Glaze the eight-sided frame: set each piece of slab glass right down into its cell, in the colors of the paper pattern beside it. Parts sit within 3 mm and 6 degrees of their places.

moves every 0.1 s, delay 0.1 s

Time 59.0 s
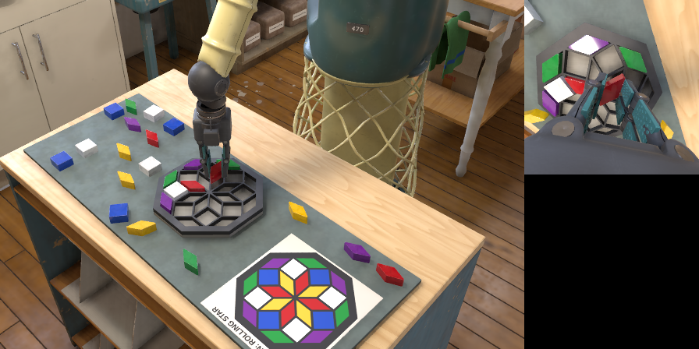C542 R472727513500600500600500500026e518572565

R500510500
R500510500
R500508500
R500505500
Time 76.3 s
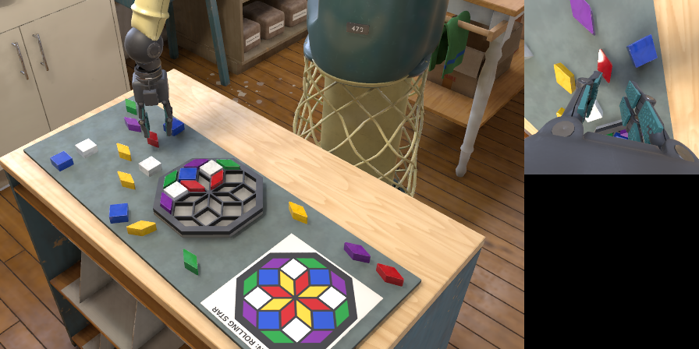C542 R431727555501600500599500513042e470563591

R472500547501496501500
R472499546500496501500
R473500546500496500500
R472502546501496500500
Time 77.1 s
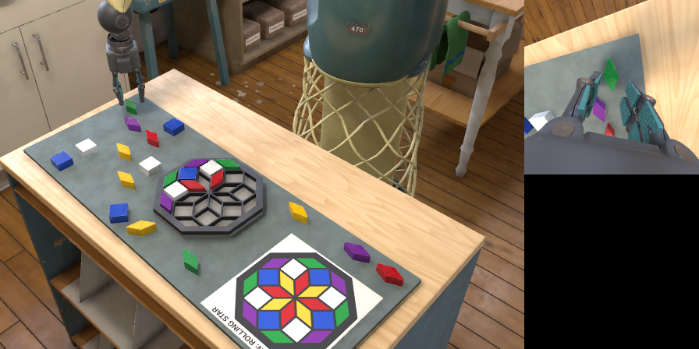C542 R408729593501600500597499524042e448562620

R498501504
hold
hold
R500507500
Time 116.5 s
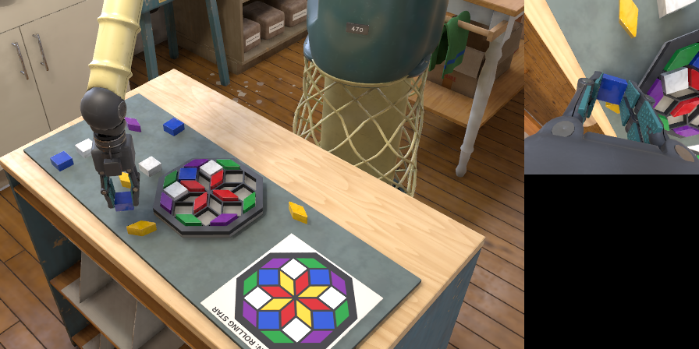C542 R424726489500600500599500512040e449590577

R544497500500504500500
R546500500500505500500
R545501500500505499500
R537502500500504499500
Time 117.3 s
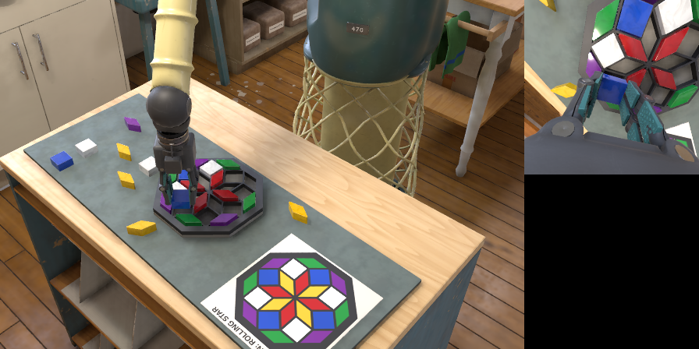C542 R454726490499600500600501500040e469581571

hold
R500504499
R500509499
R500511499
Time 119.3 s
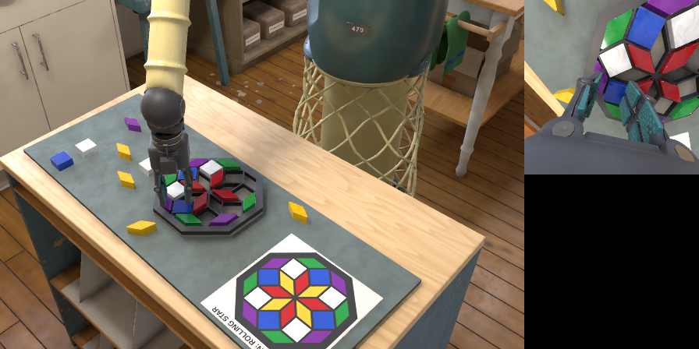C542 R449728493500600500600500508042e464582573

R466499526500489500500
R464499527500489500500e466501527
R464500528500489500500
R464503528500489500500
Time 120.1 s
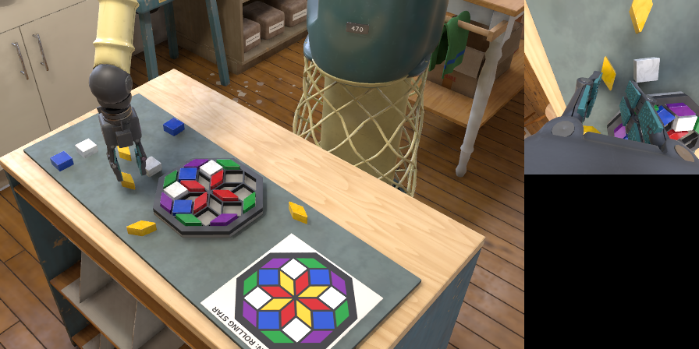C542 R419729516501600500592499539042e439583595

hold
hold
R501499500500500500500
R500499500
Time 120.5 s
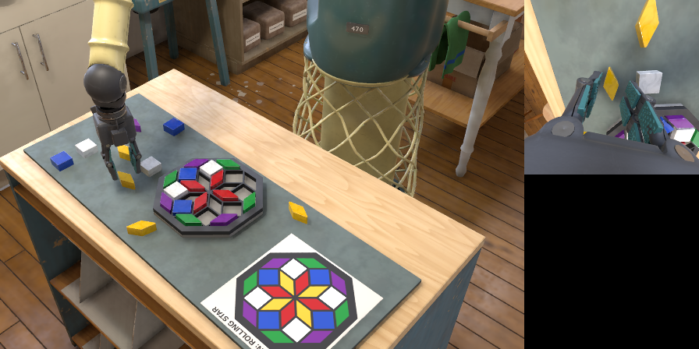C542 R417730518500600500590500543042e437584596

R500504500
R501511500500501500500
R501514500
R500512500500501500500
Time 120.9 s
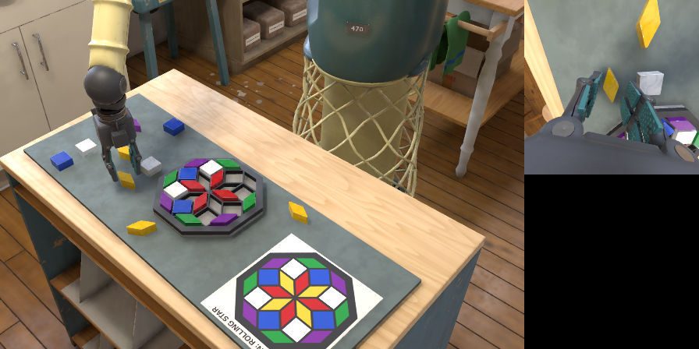C542 R417732518500600500591500542042e436585595

R500508500
R501504500
R501501500
hold
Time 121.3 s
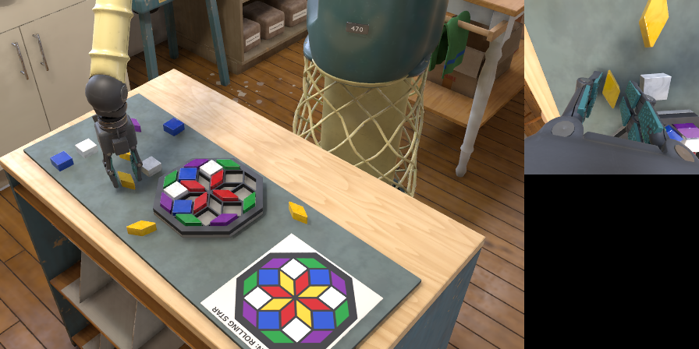C542 R416736518500600500591500542042e436587593

R501499501500500500478
hold
hold
hold
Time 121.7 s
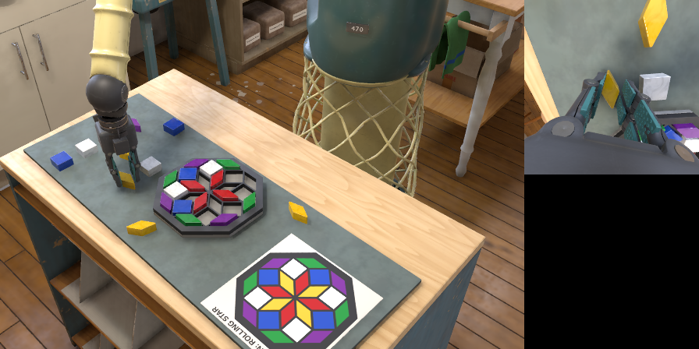C542 R417736518500600500591500542027e436587593

R500500499
hold
R501496500
R501490500
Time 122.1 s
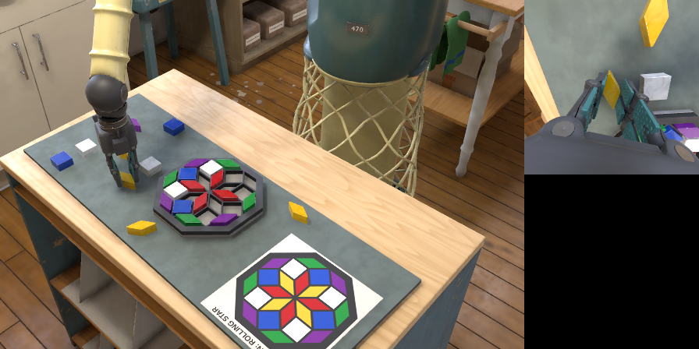C542 R417736518500600500591500542027e436588593

R505482500500501500500
R511477500500504500500
R520477498500507501500
R529482497501509500500
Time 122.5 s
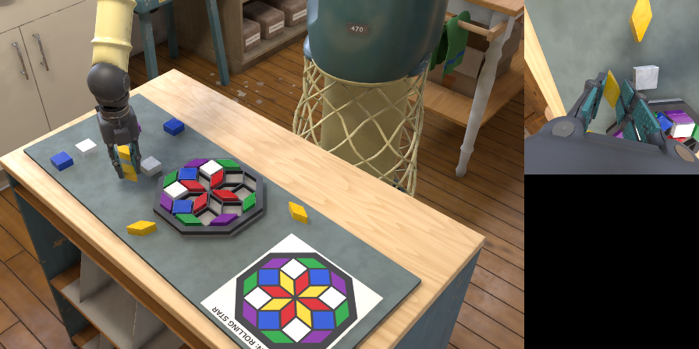C542 R420728517500600500593500538027e438583596

R537489496501510500500
R542496496500510500500
R545499496500510500500
R547499496500510499500
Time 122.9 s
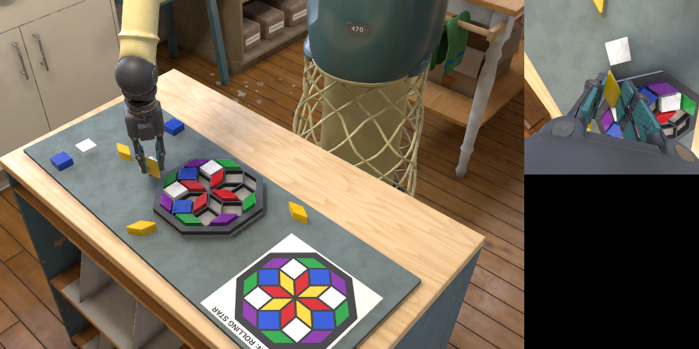C542 R437725516500600500597500523027e451575591

R548499496500510499500
R547500496500511500500
R541502496500510500500e529495486
R531503497500508500500
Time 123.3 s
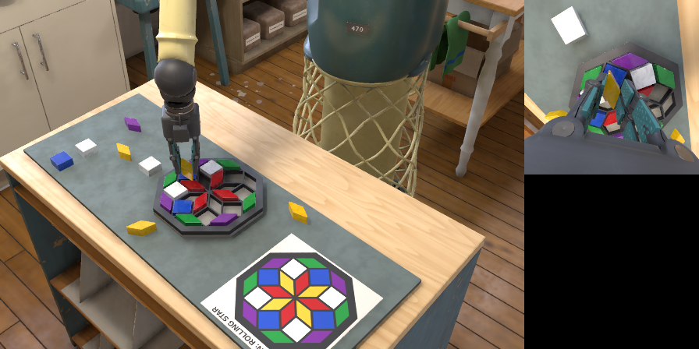C542 R457725514499600500600501507027e467570584

R518502498500506499500
R507501500
hold
hold
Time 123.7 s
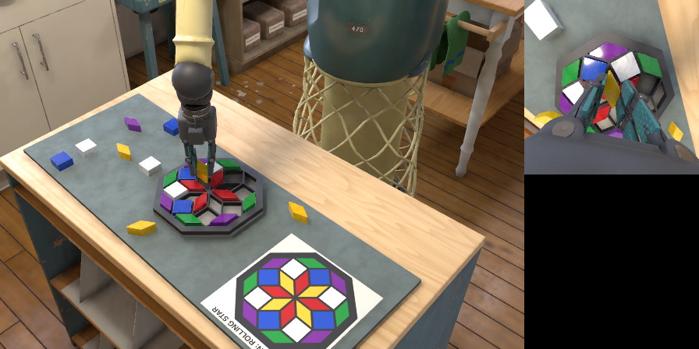C542 R464726513500600500600500500027e473569581

hold
R501505500
R500510500
R500511500
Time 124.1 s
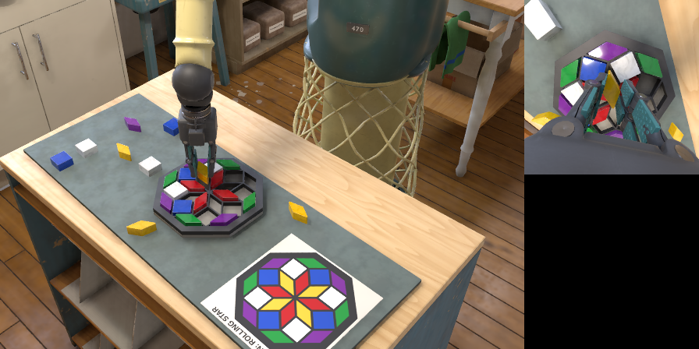C542 R464727514500600500600500500027e473570580

R500509500
R500507500
R500505500
R500503500
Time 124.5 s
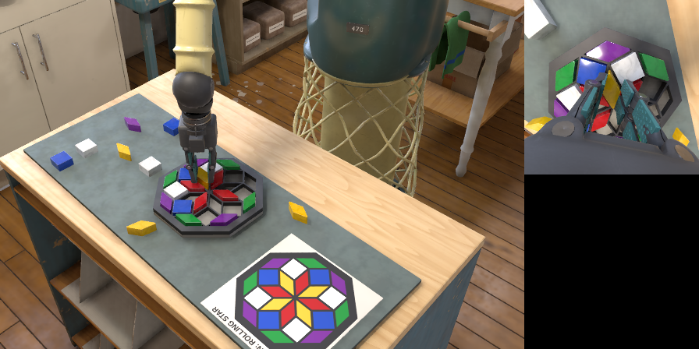C542 R464731513500600500600500500027e472572578

hold
hold
R501500500500500500515
R501500500500500500508
hold
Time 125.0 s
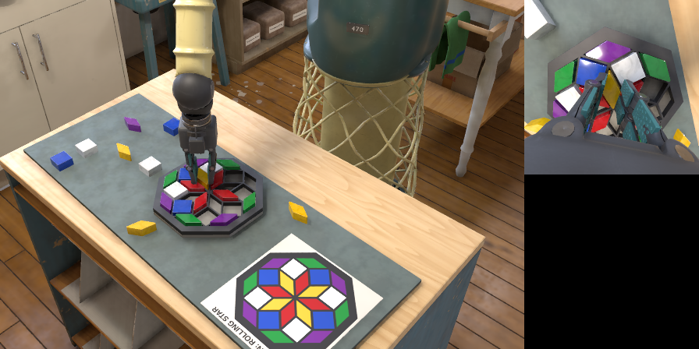C542 R464732513500600500600500500029e472573577

hold
R499498501500499500500
R494492507500497500500
R489487514500496500507
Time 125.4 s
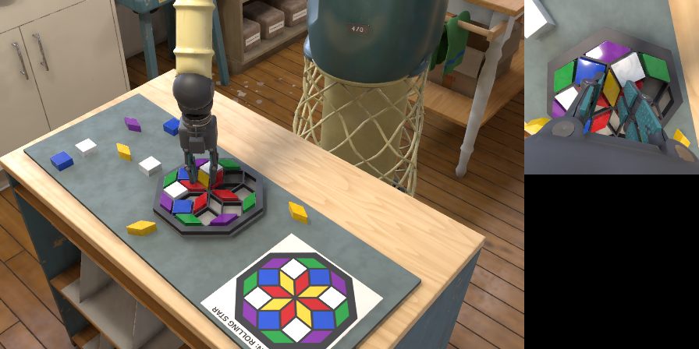C542 R464732513500600500600500500035e472573577

R482488522500494500500
R475493529500492500500
R470497535500491500500
R466499539500491500500
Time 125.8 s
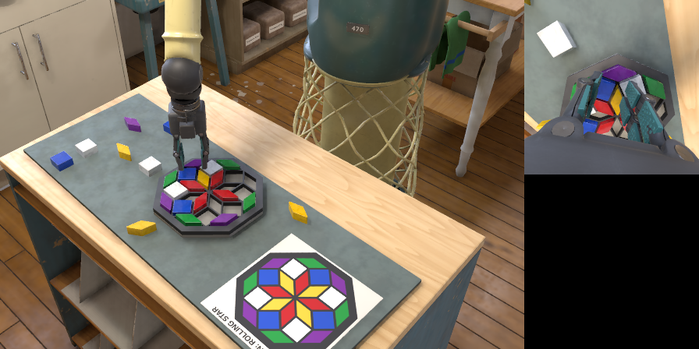C542 R456727523500600500599500510042e465569587

R465500542501491500500
R465500541500491501500
R465500541500491501500
R465499541501491500500
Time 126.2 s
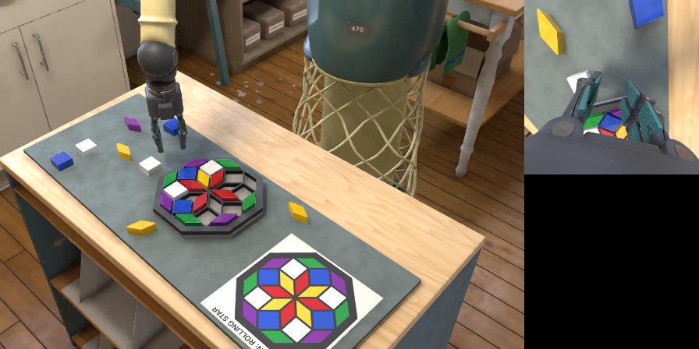C542 R440727540500600499597500524042e453567601

R464499542501492500500
R464500542500492501500
R465502541500491501500
R466504539501491501500e476507539
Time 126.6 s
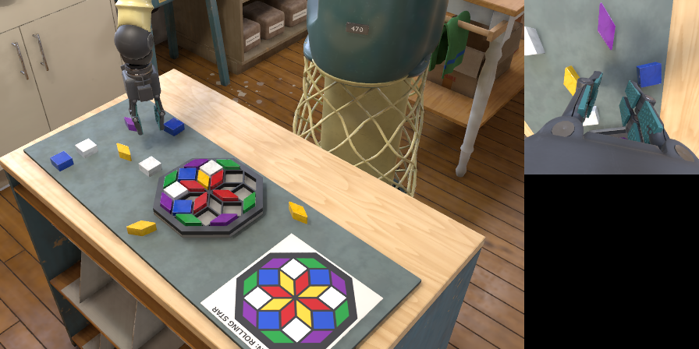C542 R424727559501600499593500537042e441567619

R472506532501492500500e480508531
R479506523501494500500e487506520
R490503511501497501500e494503508
R498500503
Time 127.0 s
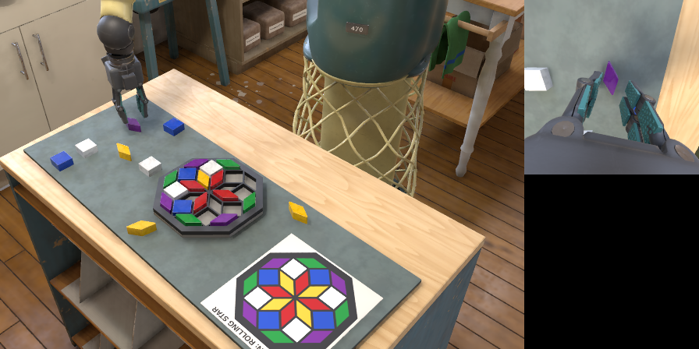C542 R411730573501600500588499548042e432570634

R501499499500500501500
hold
R500501500
R499507501
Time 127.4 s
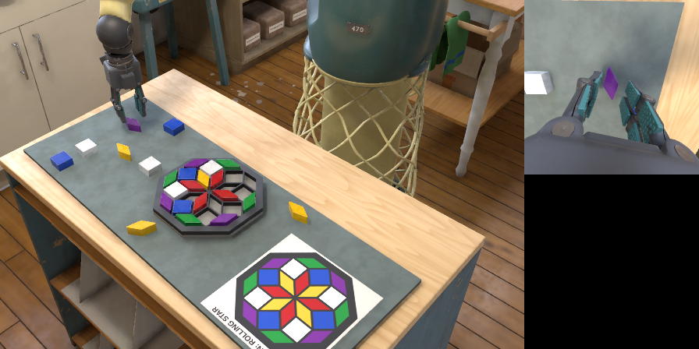C542 R411730574500600500588500548042e431570634

R499513501500501500500
R500514500
R500510500
R500506501
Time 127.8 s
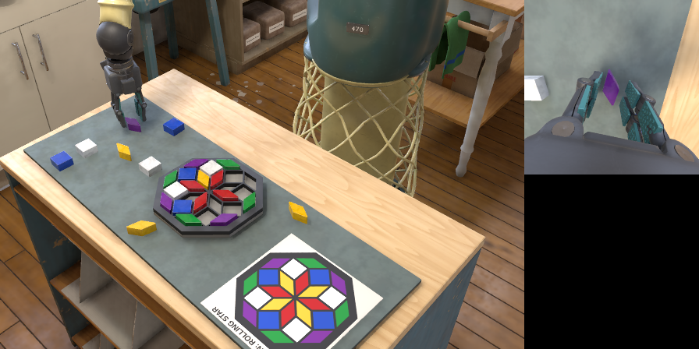C542 R410735574500600500588500548042e430573631

R501502500
hold
hold
R501500500500500500478
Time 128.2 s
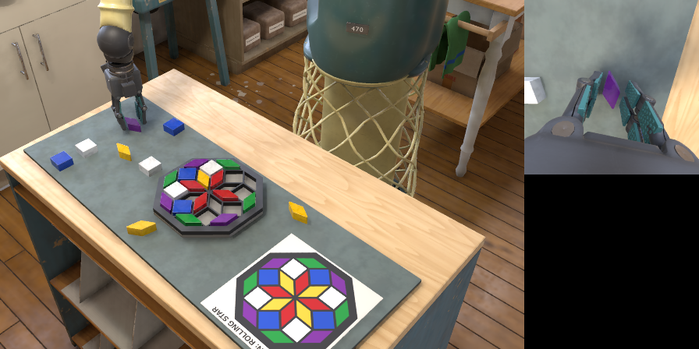C542 R410736574500600500588500548042e429574630

hold
hold
R500499500
R500498500
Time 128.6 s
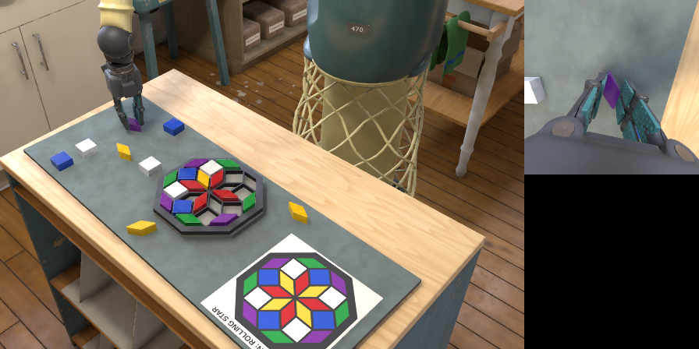C542 R410737574500600500588500548027e429574629

R500493500
R502486499
R508479495500502500504
R515476490500504500500
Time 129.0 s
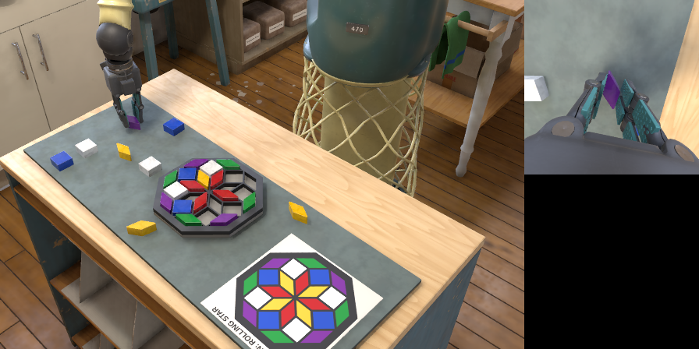C542 R410734574500600500588500547027e430572632

R523479483500505500500
R530486478501506500500
R536493472501507500500
R541498469500507500500
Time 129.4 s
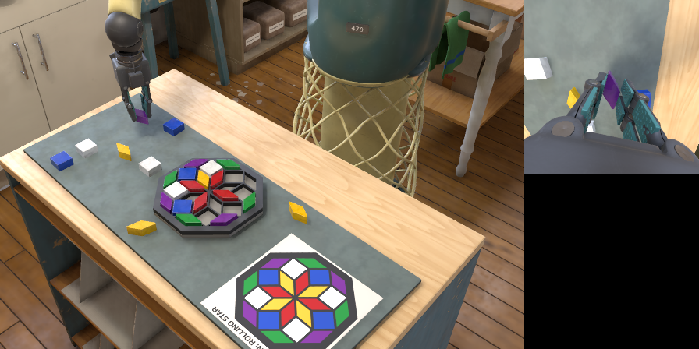C542 R420725567500600500591500541027e439565628

R543499468500506500500
R543499468499507499500
R543499468499507499500
R542500468499507499500
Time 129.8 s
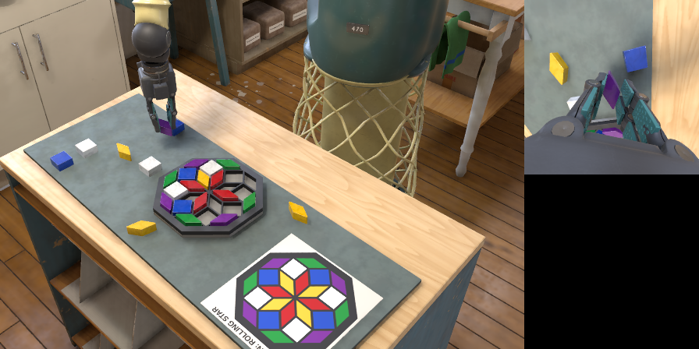C542 R436725555499600501595500532027e452562611

R542500468500507499500
R543499468500507500500
R543499468499506500500
R543499467499506500500
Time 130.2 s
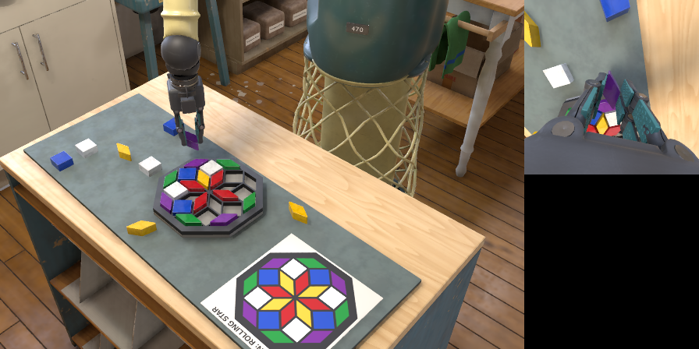C542 R457725540500600501598500520027e466562596

R542499467500507499500e526504477
R542500468500507499500e526505478
R542500467499507499500e529505478
R541501469499507500500e530506478
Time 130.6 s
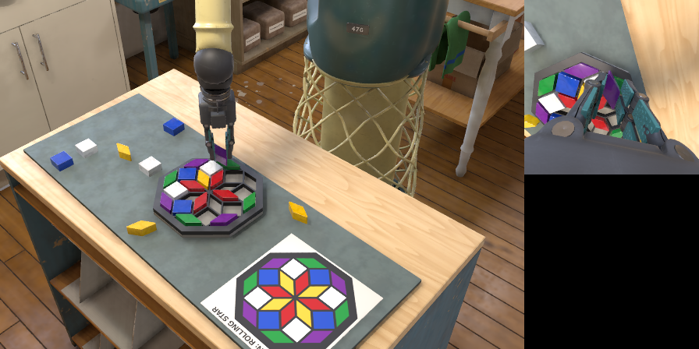C542 R476725525500600501599500510027e480563585

R534502475499506500500e524506482
R524502482499505499500e517505487
R511501491e508503493
R503500497e500502498
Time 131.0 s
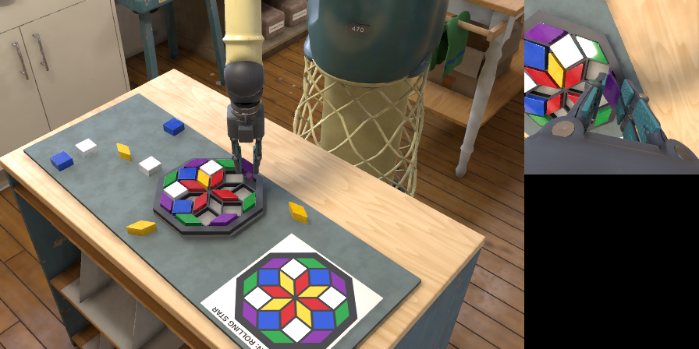C542 R491726514500600500600500501027e492565576

R500500500500500500500e498501501
hold
hold
R499504500
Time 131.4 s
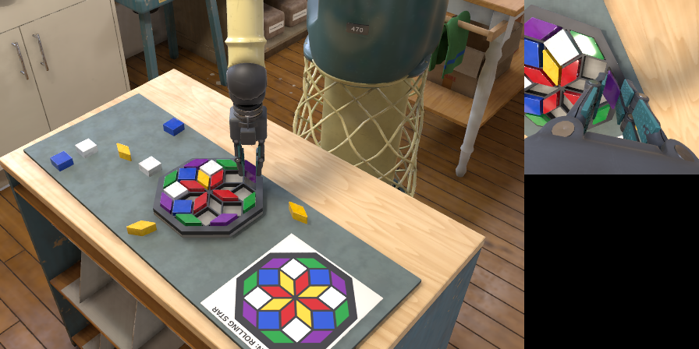C542 R492726514500600500600500500027e492566576

R499509500
R499511500
R500510500
R501510501
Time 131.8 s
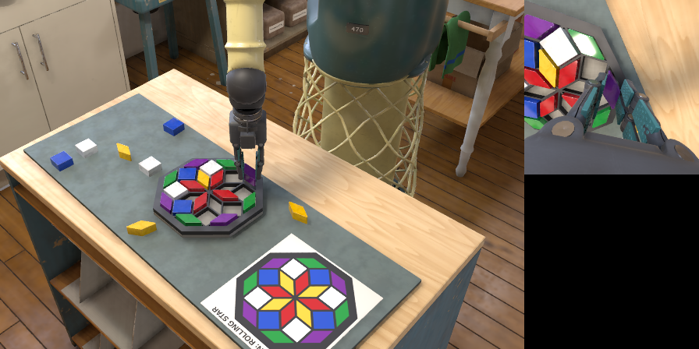C542 R492729513500600500600500500027e492568574

R500509500
R500507500
R500504500
R500502500
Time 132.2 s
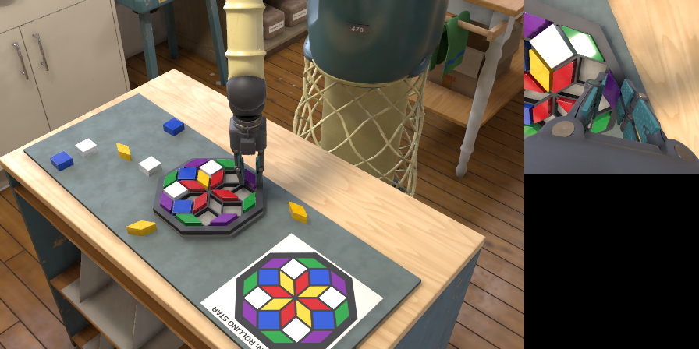C542 R492733513500600500600500500027e492570571

hold
hold
hold
R500500500500500500514
R500500500500500500508
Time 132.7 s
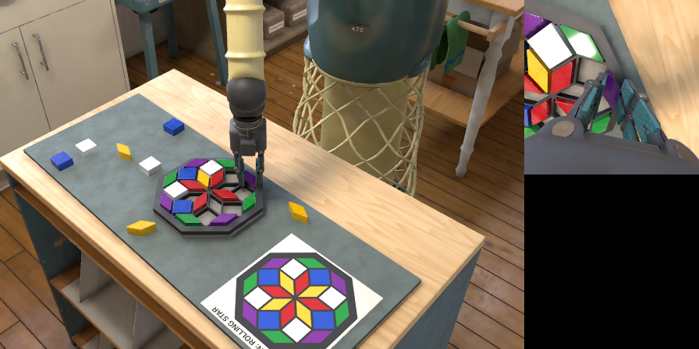C542 R492734513500600500600500500027e492571571

hold
hold
R501497501
R500492501
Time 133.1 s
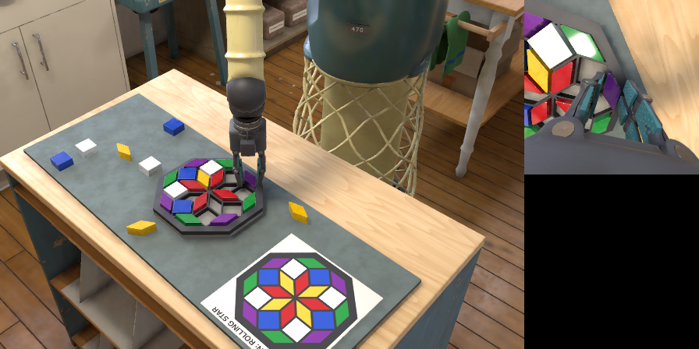C542 R492734513500600500600500500035e492571571

R503487498500499500500
R509484493500497500500
R515486486500494500507
R521493481500493500500
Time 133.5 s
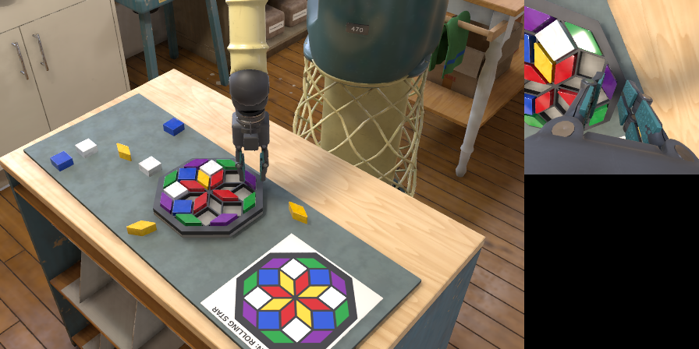C542 R494728511500600500600500504035e493568573

R527499477500493500500
R532501473500492500500
R534501470499492500500
R535503471500492500500
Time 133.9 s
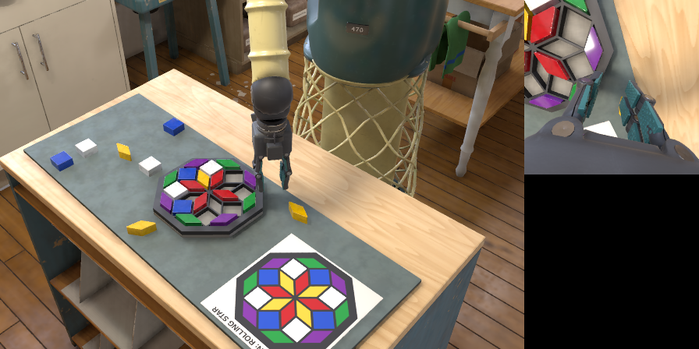C542 R507727500500600500599500516042e499570569

R531505474500492500500
R523506480499493500500
R514505488499496499500
R505502495
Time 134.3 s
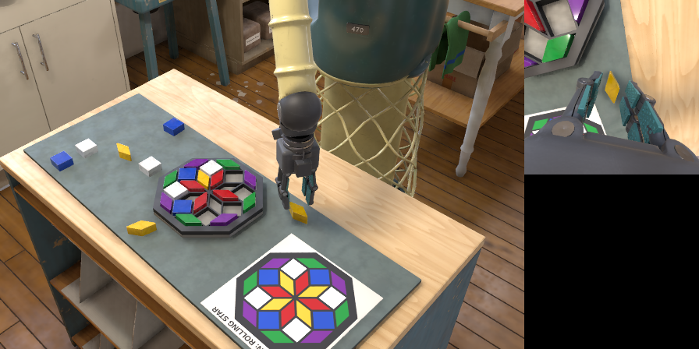C542 R518729491499600500597500526042e506576563

R501500499
hold
hold
R500508500
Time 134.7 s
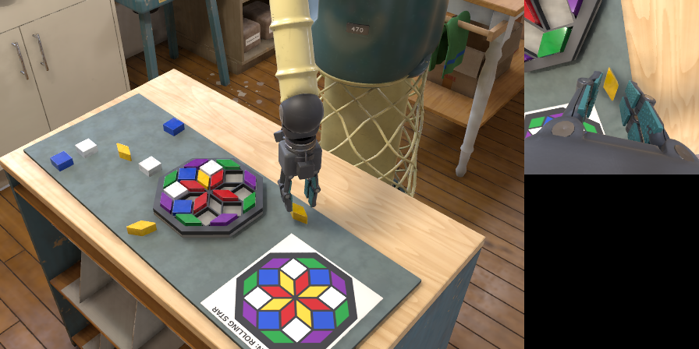C542 R519730490500600500596500526042e506577562

R500515500
R500515500
R500510500
R500506501
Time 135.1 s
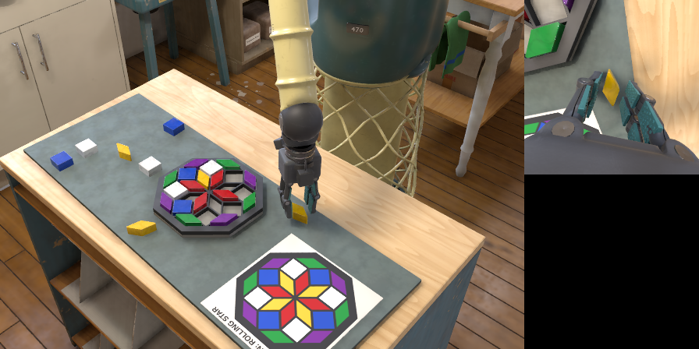C542 R519735490501600500596499526042e506580559

R500503500
hold
hold
R500499501500499500478
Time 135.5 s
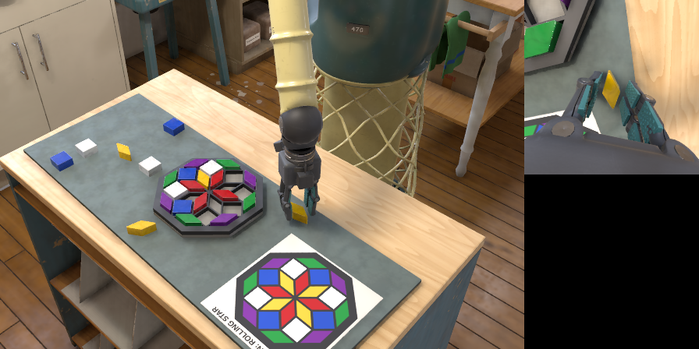C542 R519737490500600500596500526042e506581558

hold
R500500500
hold
R501499500
R501494500
